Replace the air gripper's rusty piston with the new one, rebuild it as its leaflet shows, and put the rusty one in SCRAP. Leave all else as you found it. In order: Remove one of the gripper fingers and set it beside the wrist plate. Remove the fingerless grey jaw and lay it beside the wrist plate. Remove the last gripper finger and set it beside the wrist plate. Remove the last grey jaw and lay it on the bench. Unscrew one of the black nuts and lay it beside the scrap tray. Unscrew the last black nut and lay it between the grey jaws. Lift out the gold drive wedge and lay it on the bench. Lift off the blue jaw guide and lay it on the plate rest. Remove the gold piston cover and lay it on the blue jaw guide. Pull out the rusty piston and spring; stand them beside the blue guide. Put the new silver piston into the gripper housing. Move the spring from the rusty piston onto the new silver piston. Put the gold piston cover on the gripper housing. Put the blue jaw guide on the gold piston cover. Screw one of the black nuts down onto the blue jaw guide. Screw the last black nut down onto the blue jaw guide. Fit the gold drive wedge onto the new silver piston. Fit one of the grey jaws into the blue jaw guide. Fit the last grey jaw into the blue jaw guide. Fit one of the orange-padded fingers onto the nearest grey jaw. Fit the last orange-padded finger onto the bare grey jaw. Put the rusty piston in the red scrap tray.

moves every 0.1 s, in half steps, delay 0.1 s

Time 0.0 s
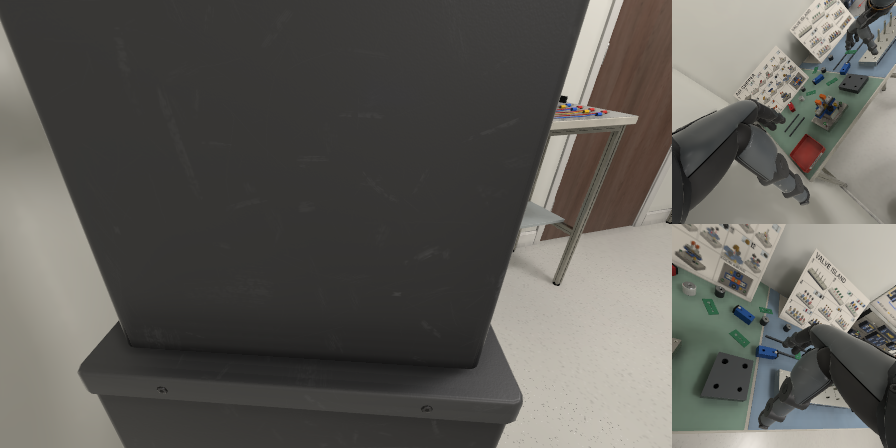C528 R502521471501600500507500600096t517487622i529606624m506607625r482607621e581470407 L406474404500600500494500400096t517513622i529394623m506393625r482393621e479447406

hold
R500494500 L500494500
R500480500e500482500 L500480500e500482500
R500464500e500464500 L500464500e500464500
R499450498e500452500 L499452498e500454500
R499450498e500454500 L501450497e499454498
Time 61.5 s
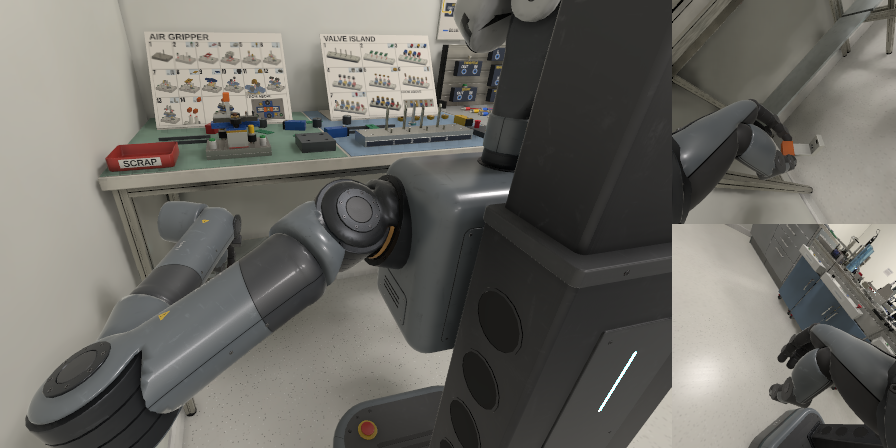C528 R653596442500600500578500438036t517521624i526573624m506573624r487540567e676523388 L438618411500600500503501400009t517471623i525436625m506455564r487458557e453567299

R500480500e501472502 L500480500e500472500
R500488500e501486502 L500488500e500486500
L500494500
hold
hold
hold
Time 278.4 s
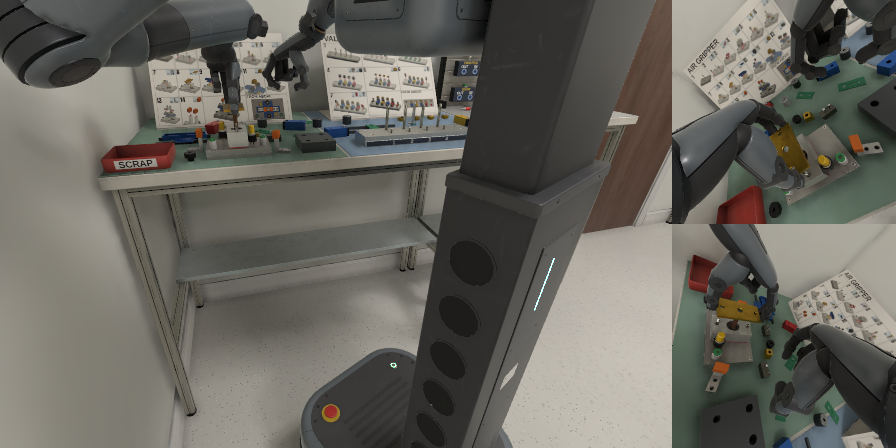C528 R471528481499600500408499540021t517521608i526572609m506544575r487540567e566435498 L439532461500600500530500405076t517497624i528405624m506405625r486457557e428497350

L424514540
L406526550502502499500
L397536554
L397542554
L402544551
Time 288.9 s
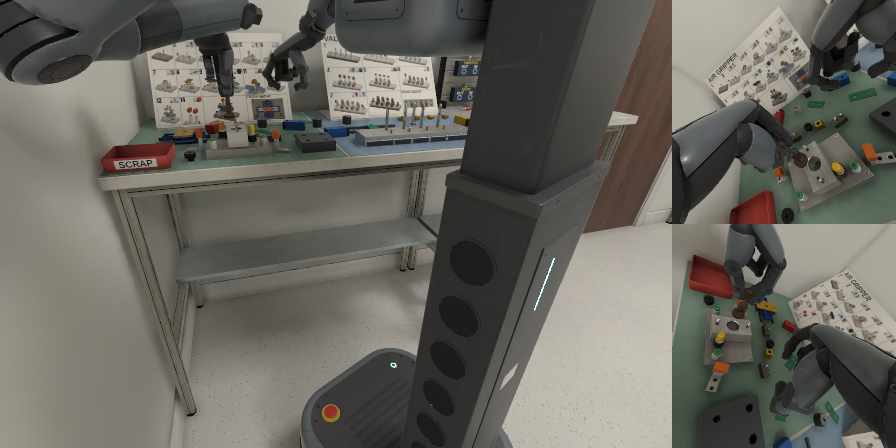C528 R471528481499600500408499540021t517521608i526572609m506544575r487540567e566435498 L435525461498600509532509406000t517459622i524443625m506450623r486458556e428496345

L422504506503488497500
L421512507504488498500
L411522509504486498500t502489496i499511495
L400532509503484497500t501490497i499511496
L398544510503484497500t502488495i499512495
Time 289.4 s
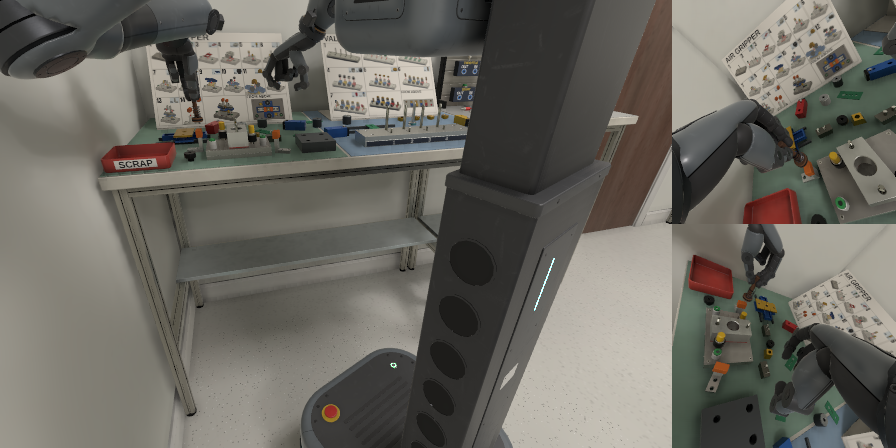C528 R471528481499600500408499540021t517521608i526572609m506544575r487540567e566435498 L412529463500599511543510410000t517459622i524443624m506450623r486458556e428495345

L406550509505486496500t502486494i499509497m500505497
L421548507504488498500t503485494
L437540504502490499500i499511496m500505497
L462536503502492499500i499511496
L481534501
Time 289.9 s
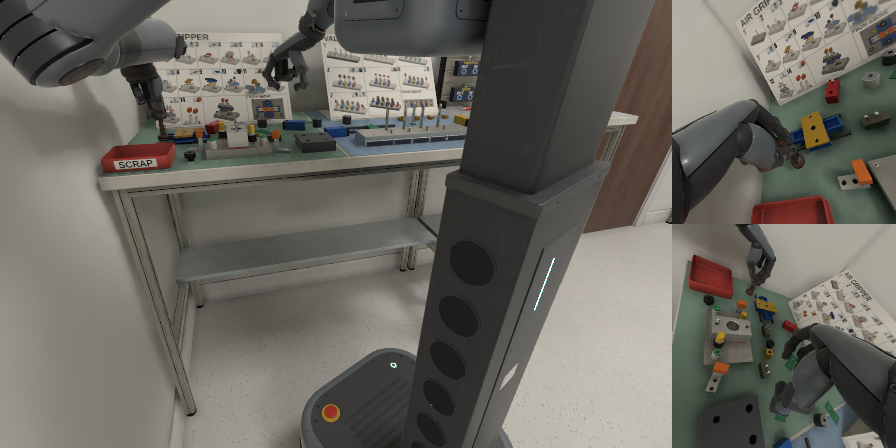C528 R471528481499600500408499540021t517521608i526572609m506544575r487540567e566435498 L392541465502599513553510416000t517457622i524442625m506453621r486458556e429498351

L494526500t502489496i499510497m500501500
L498518501t501492497i499509497
L500508500
hold
hold
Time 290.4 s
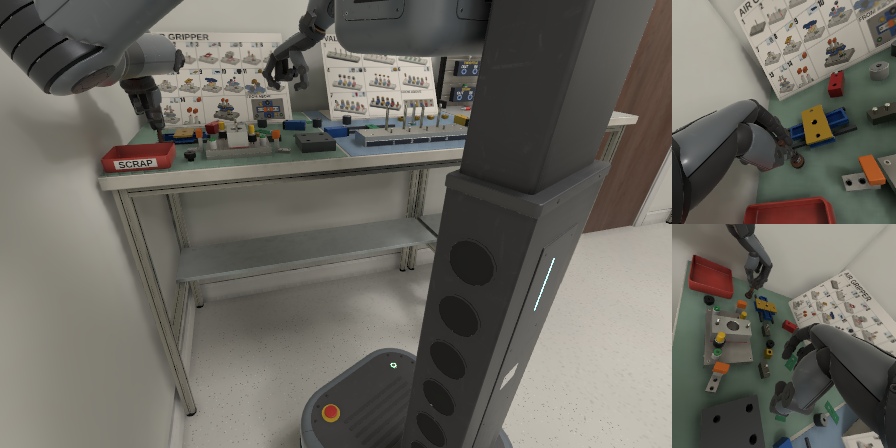C528 R471528481499600500408499540021t517521608i526572609m506544575r487540567e566435498 L391545466501599514553511416000t518457622i525442625m506453622r486458556e430499351

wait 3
Lt500498499i500504498m500495501r500500502
Lt499511501i501495499m500484502r500502506
Lt499519502i501488500m500478503r500501507
Lt499519502i501489500m500478503
Li501492499m500482502r500501505
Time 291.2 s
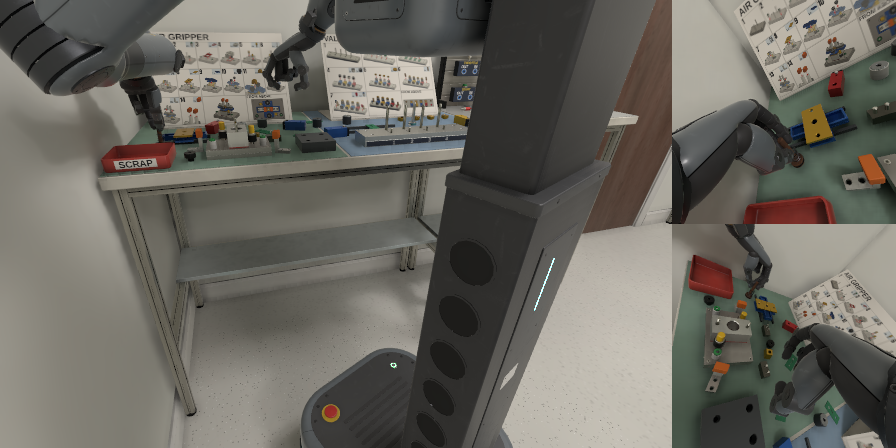C528 R471528481499600500408499540021t517521608i526572609m506544575r487540567e566435498 L391545465501599514553511416018t517469623i525431625m506438623r487459563e430499351

Lm500488501
Li500499500m500498501
L500498500i500502500m500503500r500500501
L500486500
L500472500m500503500
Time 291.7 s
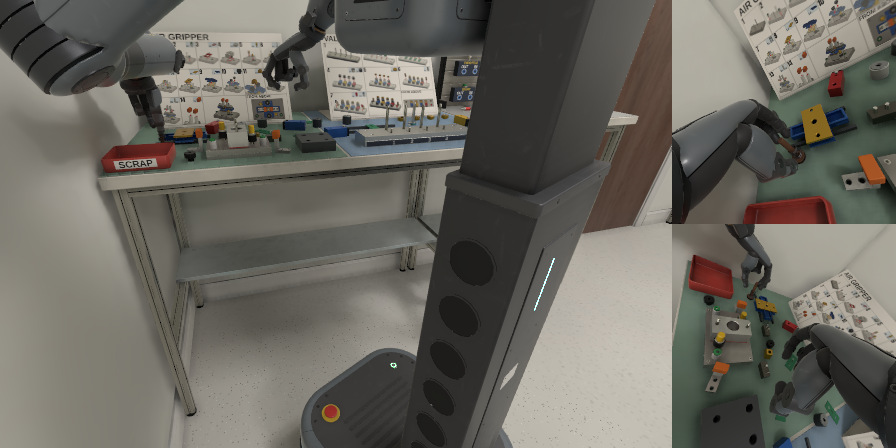C528 R471528481499600500408499540021t517521608i526572609m506544575r487540567e566435498 L391545466501599514553511416034t516477624i526427625m506426625r487460566e430499351

L502458499e487478495
L504452500500504500500t500502500i500498500m500499500
L509460496499516503500
L518472492497530503500
L527474487494546507500
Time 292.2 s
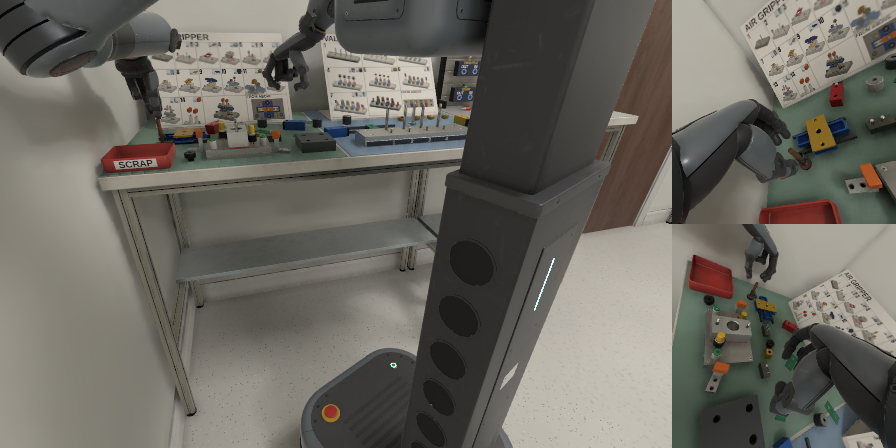C528 R471528481499600500408499540021t517521608i526572609m506544575r487540567e566435498 L393535465501599513546511412035t516479624i526427624m506427625r487460567e426493349

L536472483492560508500
L542470481492570506500
L545468479491576504500
L544466482491572504500
L539470484493566503500
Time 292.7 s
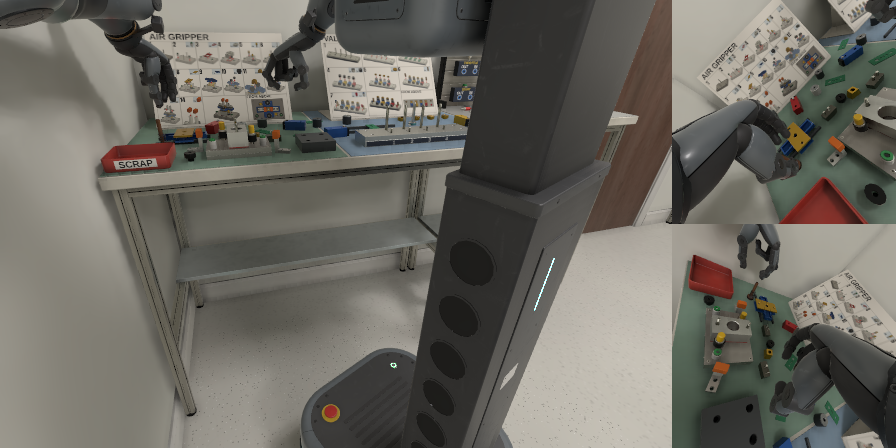C528 R471528481499600500408499540021t517521608i526572609m506544575r487540567e566435498 L403528459500600506488505401036t516479624i526427624m506427625r487460567e422482347

L531476487494554500500
L526482489493544499500
L518488492495530498500
L511492495497518499500
hold
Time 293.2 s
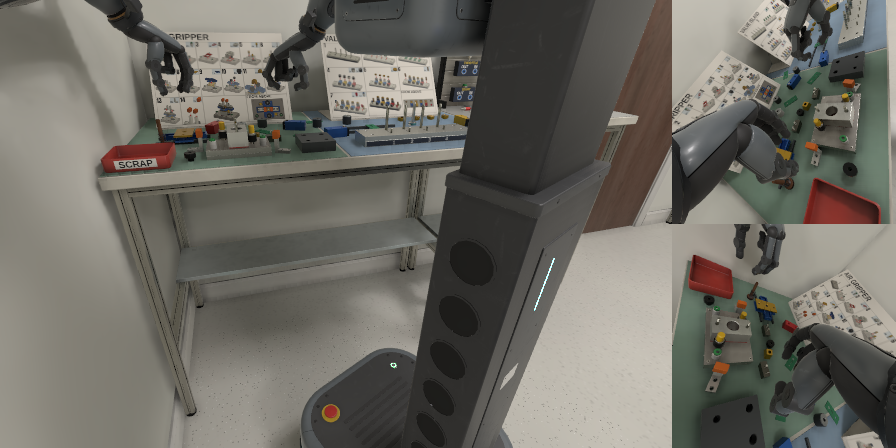C528 R471528481499600500408499540021t517521608i526572609m506544575r487540567e566435498 L410523456500600501450500413036t516479624i526427624m506427625r487460567e421480351

L502498499
L500498500500502500500
hold
L500500500
hold
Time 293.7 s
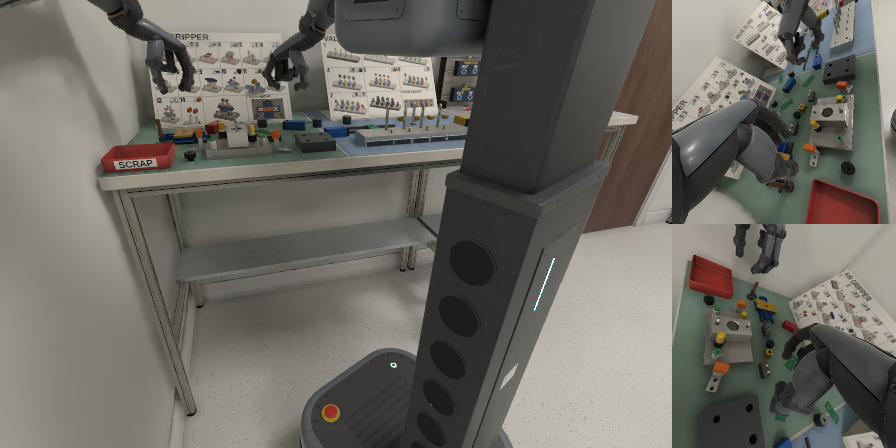C528 R471528481499600500408499540021t517521608i526572609m506544575r487540567e566435498 L410522456500600500448500415036t516479624i526427624m506427625r487460567e421480352

hold
Rt500499501i500501502m500500501
Rt500495507i500508510m500501511
Rt499483514i502521515m500512532
Rt500472513i502527512m500542545
Rt500474507i502521505m500555537
Rm500549517
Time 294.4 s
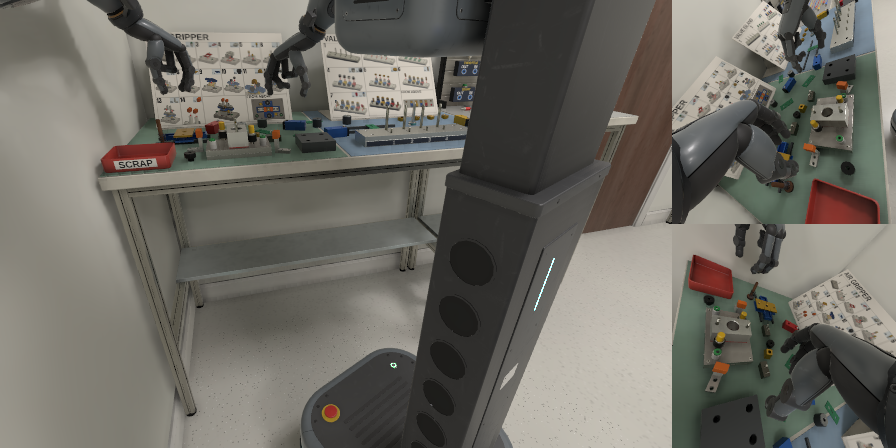C528 R471528481499600500408499540079t517494623i529601625m506579622r487540567e566435498 L410522456500600500448500415036t516479624i526427624m506427625r487460567e421480352

Rt500493499i501505499m500527502
Rm500511499
hold
R506500504t500505502i499493501m500494500
R517500510499504498500t500511502i499489501m500488500
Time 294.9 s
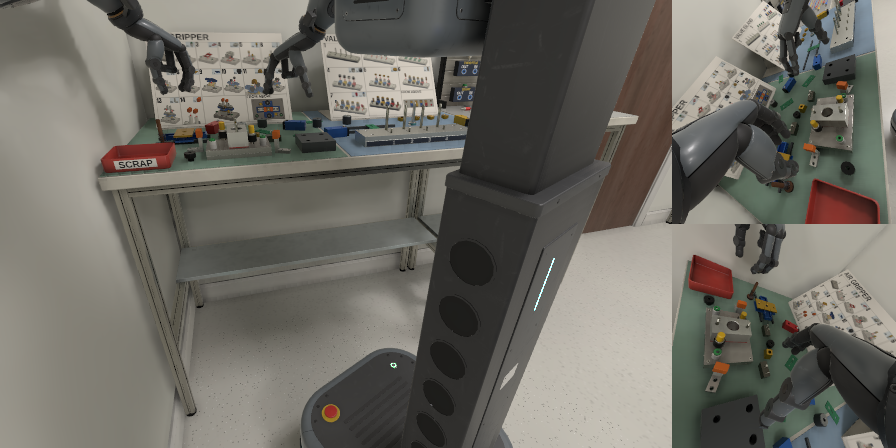C528 R471528482499600500408499540096t517488622i529604624m506605625r487540567e567435498 L410522456500600500448500415036t516479624i526427624m506427625r487460567e421480352

R536500524499512498500t500512501i499488500m500488500
R557500537500520500500t500511501i499489500m500488500
R578500552503524501500t500507500i499488500m500488500
R593500563503530501500i499488500m500488500e588488492
R601498571502534499500t500503498i499489500m500488500
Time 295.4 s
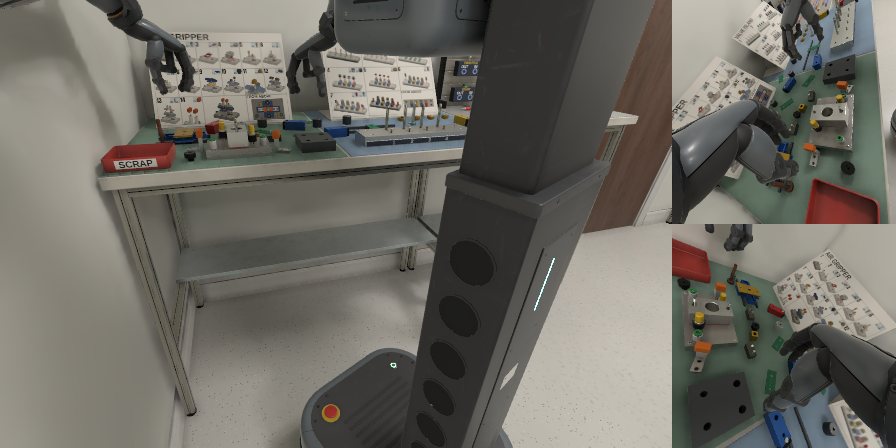C528 R488528493499600501418499557064t517504624i527583625m506585625r487540567e583434498 L410522456500600500448500415036t516479624i526427624m506427625r487460567e421480352

R603498570504534498500t500508499i499488500m500488500
R603500572504534498500t500510500i500495500m500493500
R603500572503536501500t500511500i499495500m500495500
R604500574503536501500t500511500i500497500m500497500
R603500572503534501500t500500499i500498500m500499500
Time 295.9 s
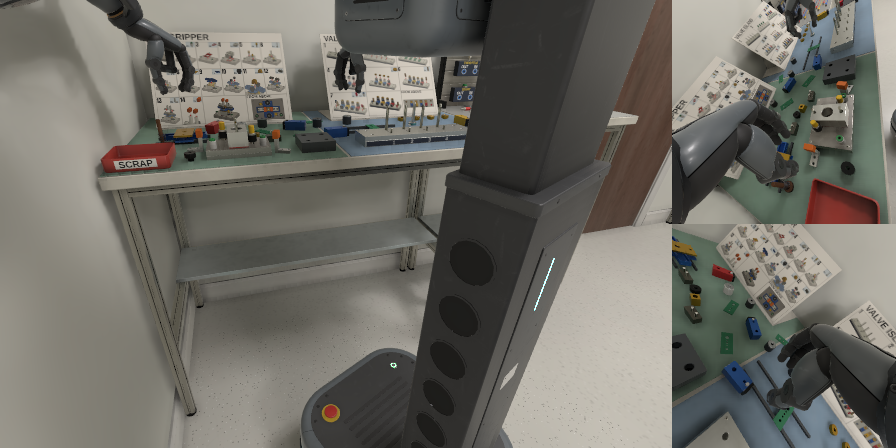C528 R516528511499600504440497580040t517516624i526572625m506573625r487540567e609435489 L410522456500600500448500415036t516479624i526427624m506427625r487460567e421480352

R603504572503534501500t500505499i500495499m500495499r500500499
R603510570503534501500t500503500i500499500m500499500r500500501
R601518571502534499500r500500501
R598526570503534501500t500500501m500501500r500500501
R595530567503532501500t500507499i500497499m500497499r500500498
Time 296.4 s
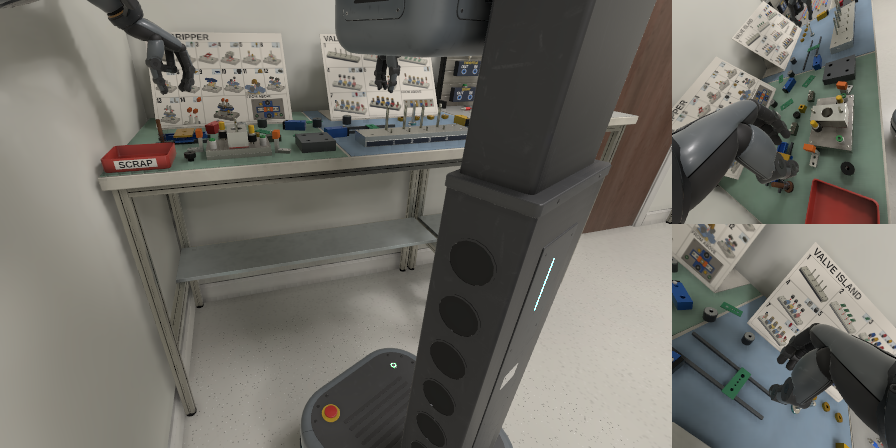C528 R544531530499600506468494595034t517520624i526570625m506571625r487540567e624437478 L410522456500600500448500415036t516479624i526427624m506427625r487460567e421480352

R588530561503530501500t500502500i500501500m500501500r500500499
R576524553503526501500m500501500
R561518542503520501500r500500501
R545514531503516501500
R530510520502512499500
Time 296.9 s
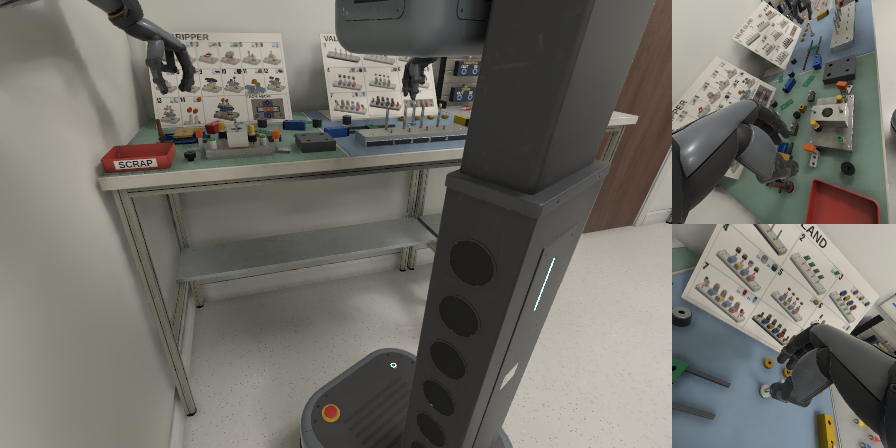C528 R564538542499600508489492599032t517523624i526571625m506571624r487540567e627438475 L410522456500600500448500415036t516479624i526427624m506427625r487460567e421480352

R515504511
R506502504
R502500499500500500500
hold
R500500500
hold
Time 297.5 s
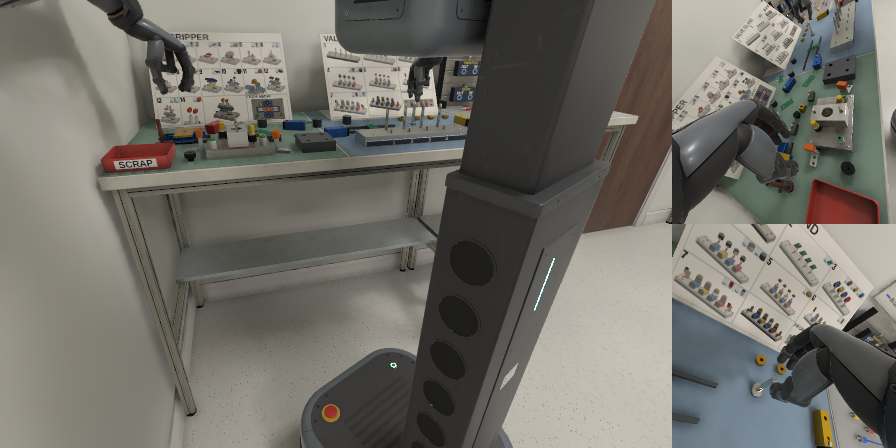C528 R566538544500600508492492599032t517522624i526571625m506571624r487540567e627438476 L410522456500600500448500415036t516479624i526427624m506427625r487460567e421480352

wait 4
R499498498
hold
hold
hold
R499510498
R500522496501500502500
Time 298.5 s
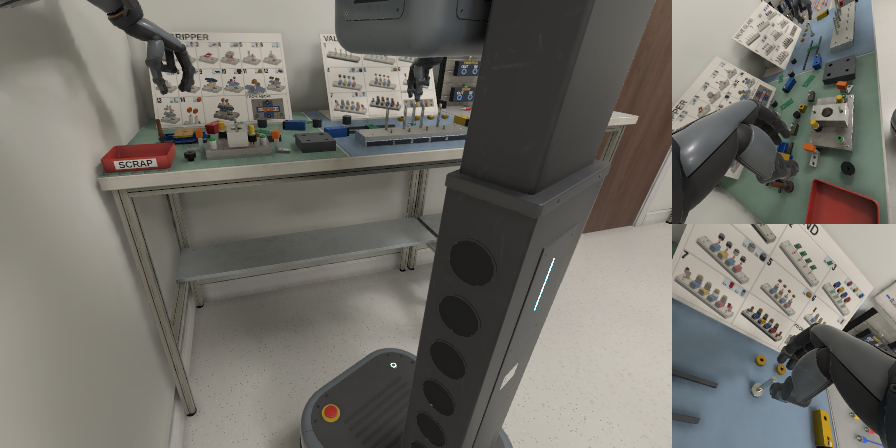C528 R566538544500600508492492599032t517522624i526571625m506571624r487540567e627438476 L410522456500600500448500415036t516479624i526427624m506427625r487460567e421480352

R500530496
R501532497
R499528498
R499520498
hold
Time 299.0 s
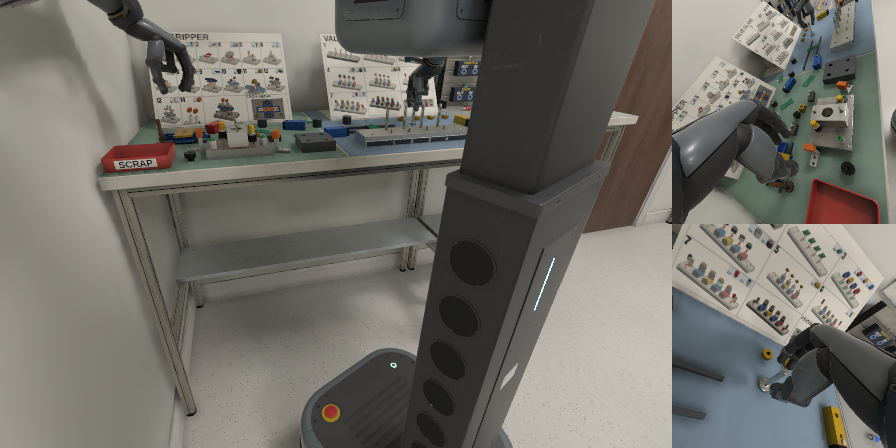C528 R566546543499600509492491599032t517522624i526571625m506571624r487540567e623440480 L410522456500600500448500415036t516479624i526427624m506427625r487460567e421480352

hold
R500500500
Rt500505500i500495500m500496500
hold
Rt500505500i500495500m500496500
Rt500504500i499495500m500496500
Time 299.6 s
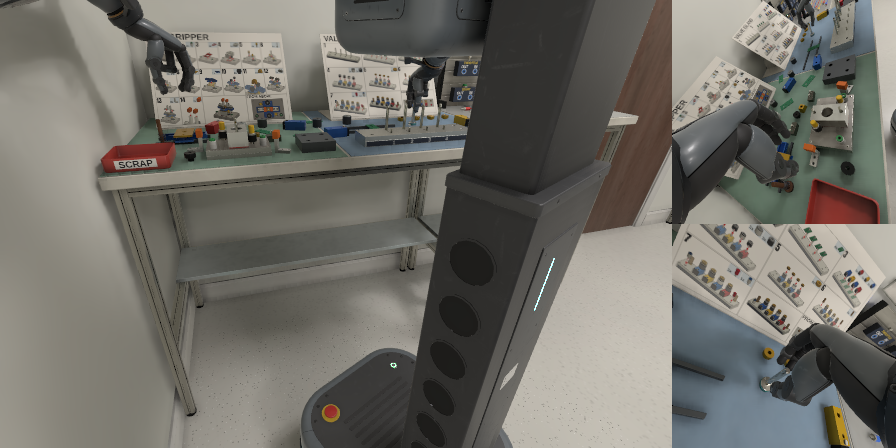C528 R566546543499600509492491599024t517526624i525567625m506568624r487540567e623440480 L410522456500600500448500415036t516479624i526427624m506427625r487460567e421480352

Rt500504500i500495500m500496500
Rt500504500i499495500m500496500
Rt500504500i499494500m500496500
Rt500504500i499494500m500496500
Rt500504500i499494500m500496500
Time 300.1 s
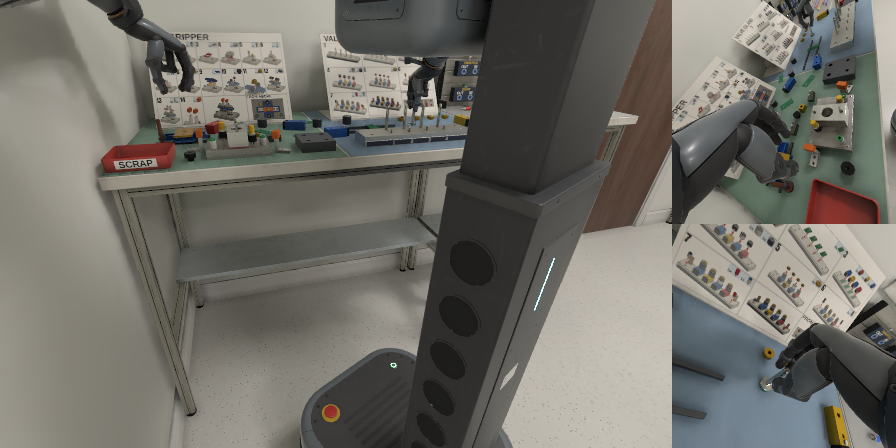C528 R566546543499600509492491599012t517532624i525559625m506562624r487540567e623440480 L410522456500600500448500415036t516479624i526427624m506427625r487460567e421480352

Rt500504500i499494500m500495500
Rt500504500i500495499m500495500
Rt500505500i500496499m500495500
Rt500501500m500499500
Rt501508497i500496499m500497498r500500499
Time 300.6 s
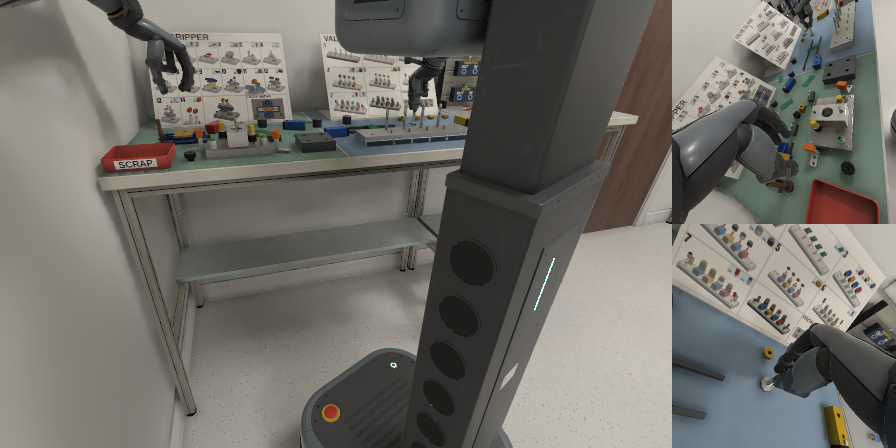C528 R566546543499600509492491599001t517536624i524552625m506556625r487540567e623440480 L410522456500600500448500415036t516479624i526427624m506427625r487460567e421480352

Rt501515494i499493497m500494496r500500497
Rt502519492i499491496m500491495
Rr500500497
R500492500t501512496r500500497
R500480500t501509497i500497499m500492496r500500497
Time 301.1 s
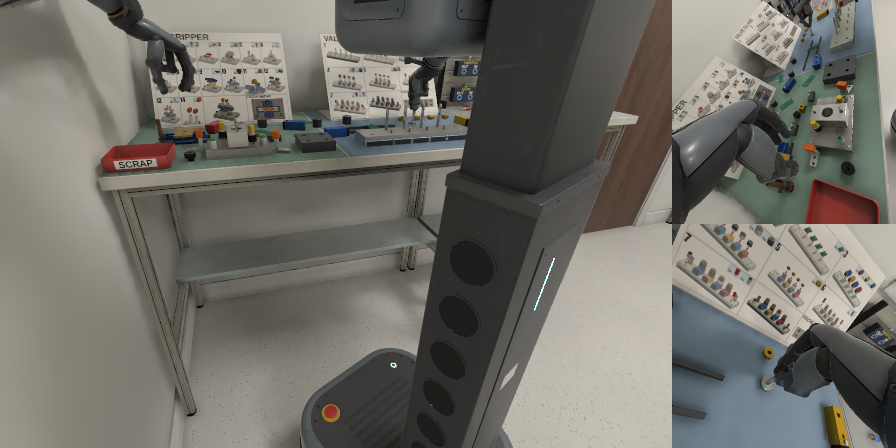C528 R566546543499600509492491599000t517540622i524548623m506557624r487540563e623440479 L410522456500600500448500415036t516479624i526427624m506427625r487460567e421480352

R497464497r500500497
R493450494t501511496m500493497r500500497
R479452485500498500500
R457470470500494500500r500501497
R433484454500490500500
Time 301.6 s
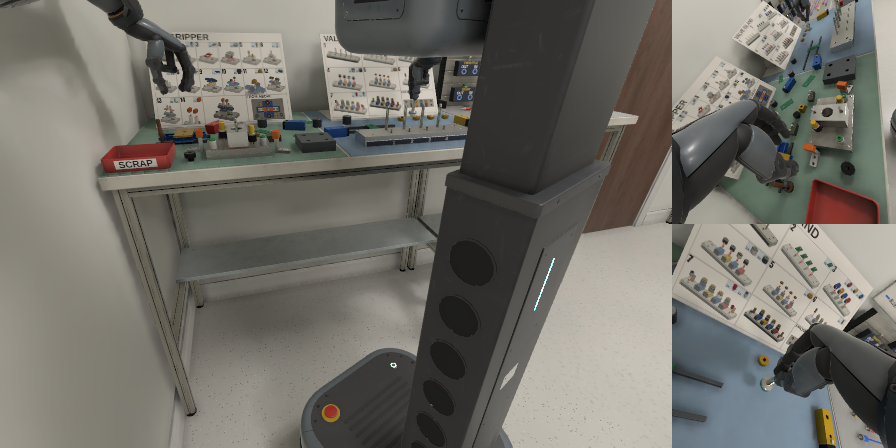C528 R562536541499600509491491599000t517539623i524548623m506557625r487540559e627438475 L410522456500600500448500415036t516479624i526427624m506427625r487460567e421480352

R413492441499488498500
R401494433499488498500t502511496r500501499
R397494430500486500500e446500546
R399494429498486501500t502513495i500496498m500492496r500501499e436498548
R397492428498486501500t502511497i500497499e426500550
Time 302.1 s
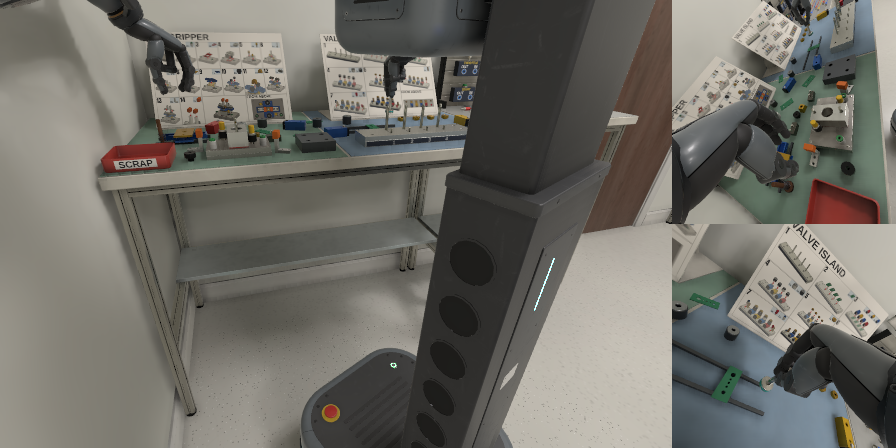C528 R537534525498600508479491597000t516539623i524548623m506557625r487542557e615438486 L410522456500600500448500415036t516479624i526427624m506427625r487460567e421480352

R399494429500486500500t502512496i500496499e414502549
R397494430500486500500t502514495i500495498m500491496
R397494430500486500500t502515494i500494498m500490496
R399494429500486500500t502516493i500494497m500490495
R399494429500488500500t502517493i499493497m500489495
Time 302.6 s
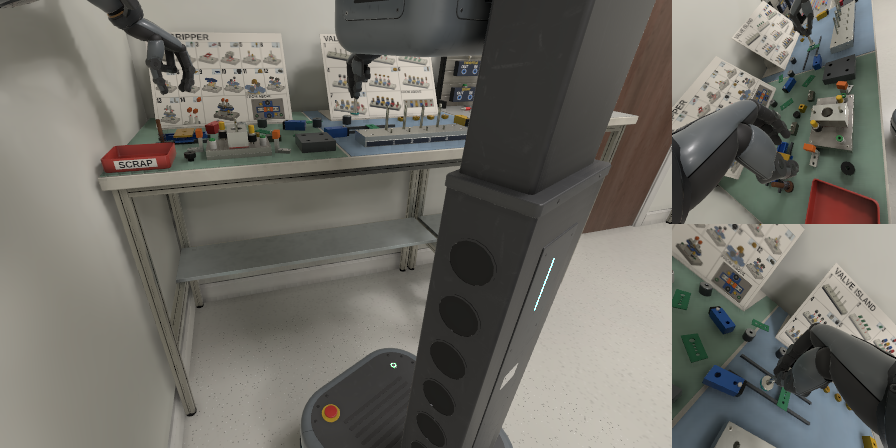C528 R510533506498600508467492594000t516540623i524548624m506557625r486543556e590440498 L410522456500600500448500415036t516479624i526427624m506427625r487460567e421480352

R398494427498486501500t503517493
R397494430499486503500e392510506
R399494429501486502500
R399494429501486502500
R400494431500486500500
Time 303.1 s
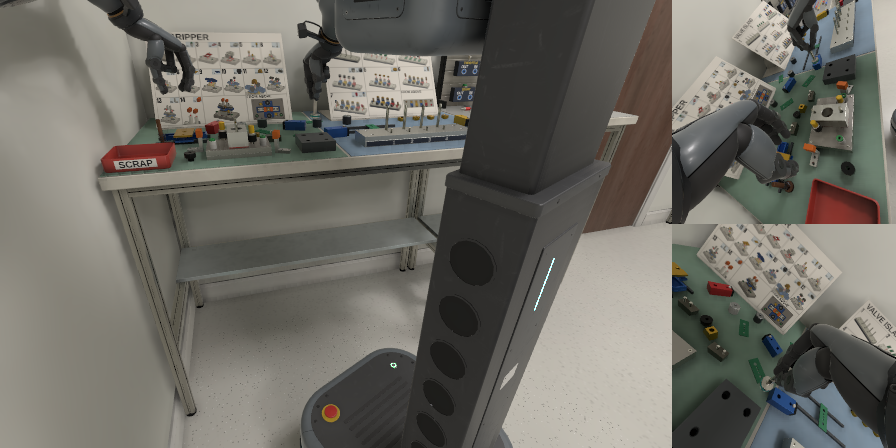C528 R482531488496600508456491589000t516540623i524548624m506557625r486543556e561443499 L410522456500600500448500415036t516479624i526427624m506427625r487460567e421480352

R397492430500486500500
R399494429498486501500
R404494431499488503500
R412494439501488502500
R425496449501490502500
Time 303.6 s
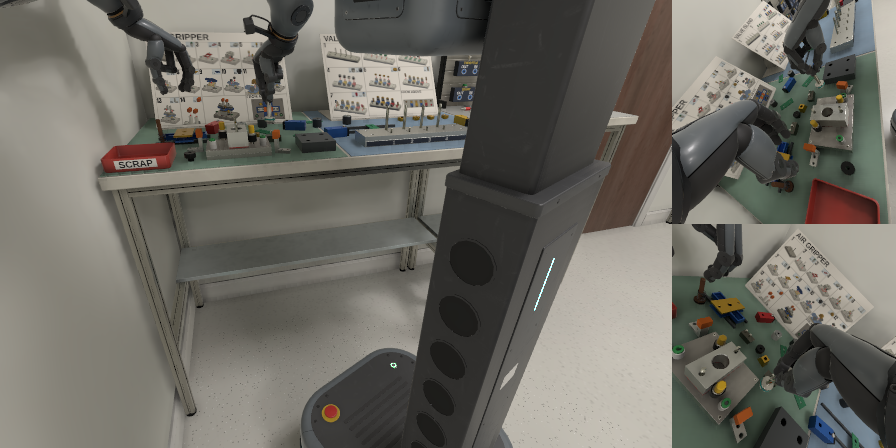C528 R457530471496600507446492584000t516540623i524548624m506557625r486543556e540447493 L410522456500600500448500415036t516479624i526427624m506427625r487460567e421480352

R439498458501492502500
R455498471501494502500
R473500481501494502500
R485500491t502512496i500496498m500492496
hold
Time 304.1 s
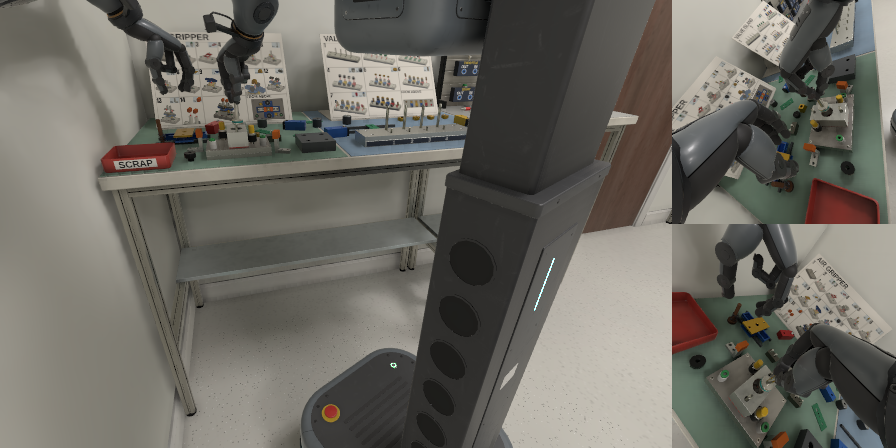C528 R441529461495600507440491580000t516540623i524548624m506557625r486543556e527450484 L410522456500600500448500415036t516479624i526427624m506427625r487460567e421480352

hold
hold
hold
hold
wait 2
R501508497
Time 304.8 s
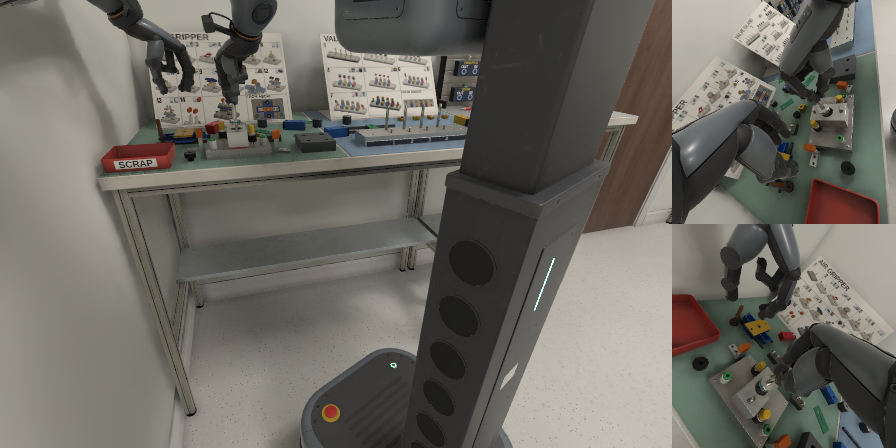C528 R441529461494600507440491579000t516539623i524548623m506558625r486543556e527450484 L410522456500600500448500415036t516479624i526427624m506427625r487460567e421480352

R502516495
R502518495
R501516497
R502510499
hold
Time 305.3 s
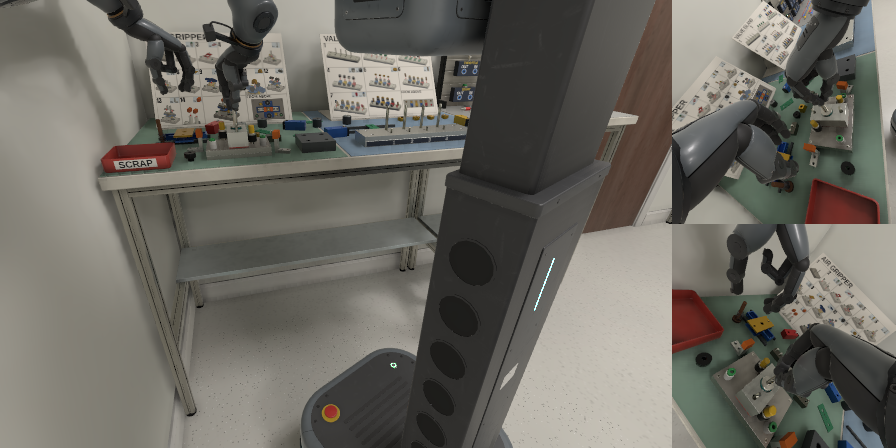C528 R441533460495600507440491579000t516539623i524548623m506558625r486543556e526452484 L410522456500600500448500415036t516479624i526427624m506427625r487460567e421480352

hold
hold
hold
R500510500
R500520500
R500528500
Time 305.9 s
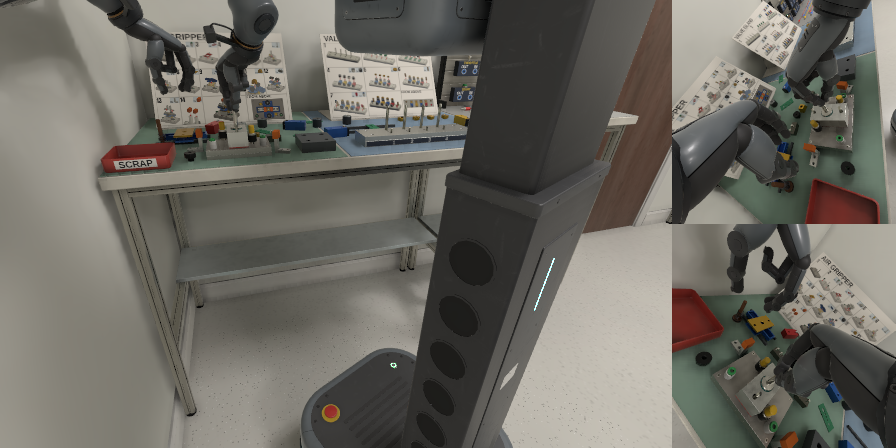C528 R441534460494600507440491579000t516539623i524548623m506558625r486543556e526452484 L410522456500600500448500415036t516479624i526427624m506427625r487460567e421480352

R500528500
R501526497
R500518500
R500510500
hold
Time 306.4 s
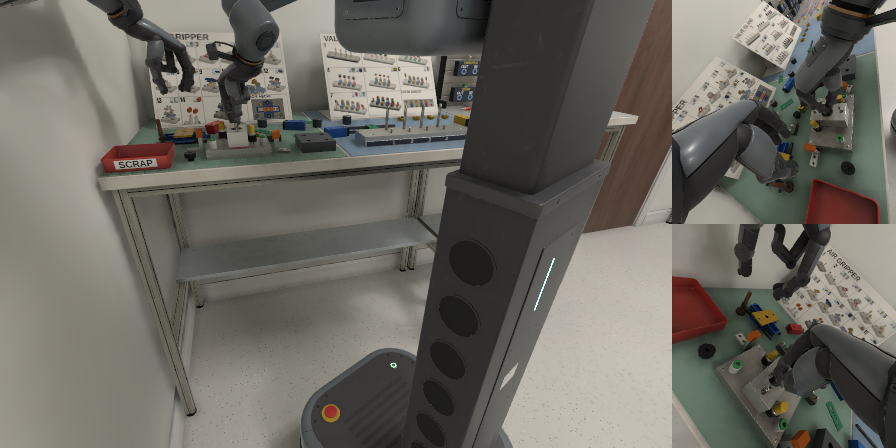C528 R441541460495600507440491579000t516539623i524548623m506558625r486543556e525456483 L410522456500600500448500415036t516479624i526427624m506427625r487460567e421480352

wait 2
Rt502509497i500497499m500493497
Rt501503499i500499500m500498499
Rt500499500i500501500m500501500
Rt500499500i500502500m500501500
Rt500498500i500503500m500502500
Rt501498500i500503500m500502500
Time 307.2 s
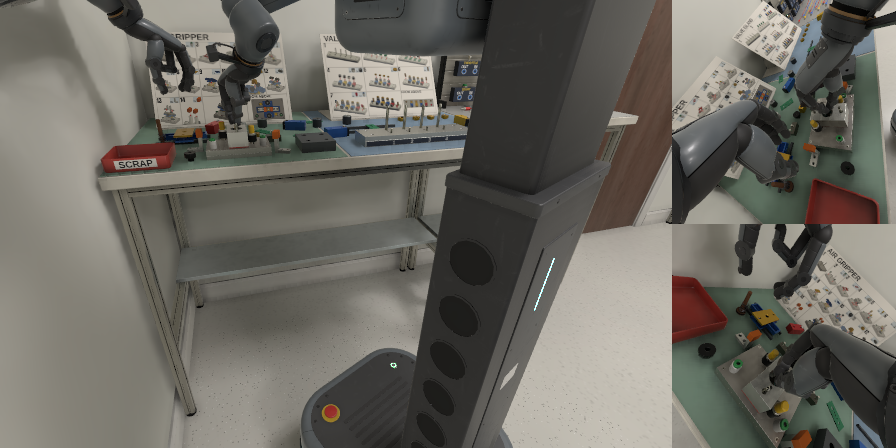C528 R441541460494600507440491579000t515537623i524549623m506560625r486543556e525456483 L410522456500600500448500415036t516479624i526427624m506427625r487460567e421480352

Rt501495500i501509500m500505499r500499502
Rt501489500i502520501m500510499r500499505
Rt501487500i502522500m500514498r500497506
Ri501516501m500508500r500498506
Ri500505501m500506501r500499505
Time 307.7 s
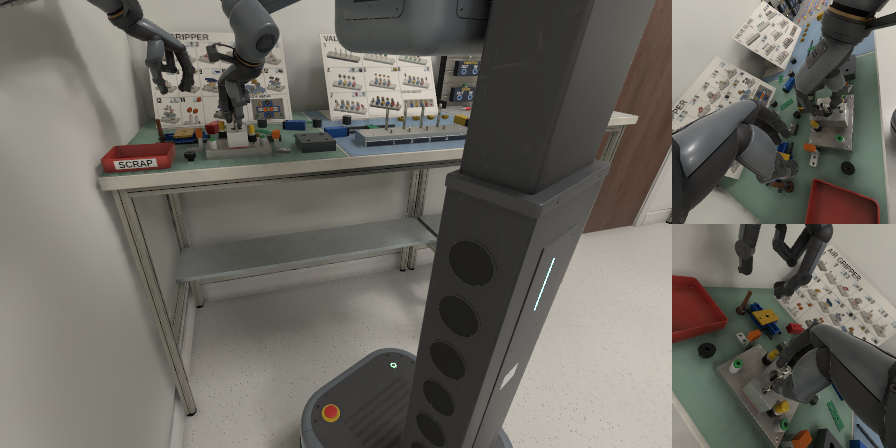C528 R441541460494600507440491579023t516528623i525566624m506568624r487541560e525456483 L410522456500600500448500415036t516479624i526427624m506427625r487460567e421480352

Rt501496501r500500504
Rt501496501m500504502
Rm500505502
Rt502497501
R501502502497502499500t502497501
Rm500505502
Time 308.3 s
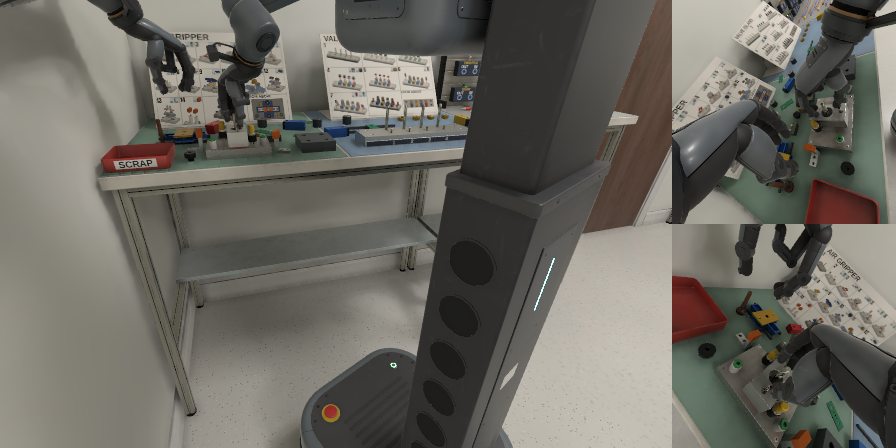C528 R441541460494600507440491579032t516523624i526571625m506571624r487540566e525456483 L410522456500600500448500415036t516479624i526427624m506427625r487460567e421480352

hold
R498502501500500500500t502497500m500506502 L498502501500498500500t500499500i500501500m500501500
R498490501t503497500 L495504504500490500500
R498476501 L488510507500480500500
R498460501 L479518511500462500500
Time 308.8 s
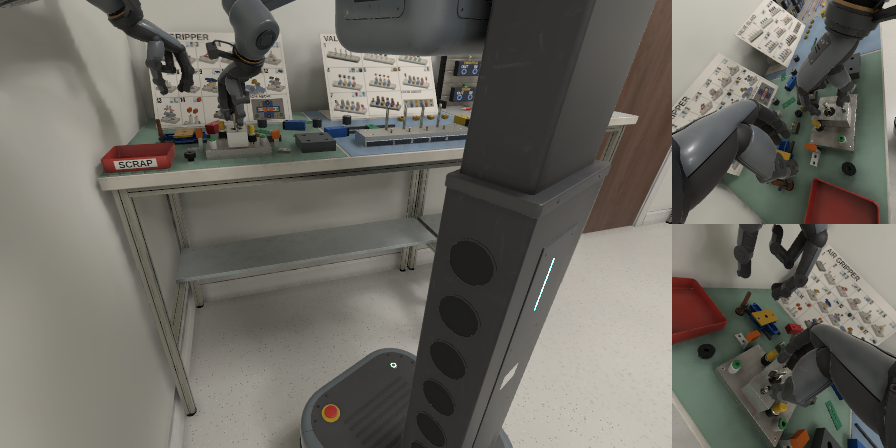C528 R441538460495600507440491580037t518520624i526571625m506576626r487540566e525455483 L409523457500600500454500411034t516479624i526428624m506428625r487460567e421480351

R503454503500498500500t500499500i500502500m500499499 L469526515503444501500
R519464509499492498500t498500500m500497499 L460532519503430503500
R536478524498482496500t498501500m500497499 L455536523503424503500
R559488543498472494500 L458536524504424500500
R576490557496462495500 L460534523504426500500
